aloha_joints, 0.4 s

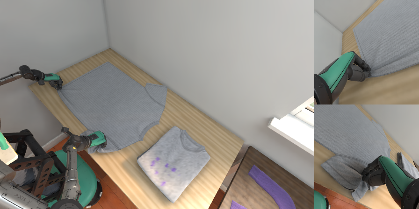R joints 27 70 -75 127 2 -56 83, 333 -216 16, 1 -1 -100, 100 1 1, 0, tips 15 38 125, 23 51 126, 4 50 126, -12 47 122, -28 49 109. L joints -15 29 1 113 22 -57 13, 404 302 16, 0 -2 -100, -100 -1 0, 0, tips 15 -38 125, 21 -51 126, 4 -50 125, -12 -47 122, -27 -49 109. Torso joints 347. Base. Camera 208 -628 887, 52 32 -79, 64 -76 11
[-0.262, 0.514, 0.014, 1.965, 0.381, -0.989, 0.224, 0.00, 0.015, -0.038, 0.125, 0.021, -0.051, 0.126, 0.004, -0.050, 0.125, -0.012, -0.047, 0.122, -0.027, -0.049, 0.109, 0.472, 1.219, -1.313, 2.211, 0.032, -0.983, 1.454, 0.00, 0.015, 0.038, 0.125, 0.023, 0.051, 0.126, 0.004, 0.050, 0.126, -0.012, 0.047, 0.122, -0.028, 0.049, 0.109, 0.347, 0.000, 0.000, 0.000]

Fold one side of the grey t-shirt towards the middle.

[-0.255, 0.517, 0.013, 1.968, 0.384, -1.005, 0.225, 0.00, 0.019, -0.073, 0.108, 0.019, -0.031, 0.117, 0.005, -0.043, 0.121, -0.012, -0.047, 0.122, -0.027, -0.050, 0.109, 0.476, 1.227, -1.309, 2.223, 0.044, -0.989, 1.448, 0.00, 0.019, 0.072, 0.108, 0.019, 0.033, 0.117, 0.005, 0.039, 0.121, -0.012, 0.048, 0.122, -0.028, 0.050, 0.109, 0.346, 0.000, 0.000, 0.000]
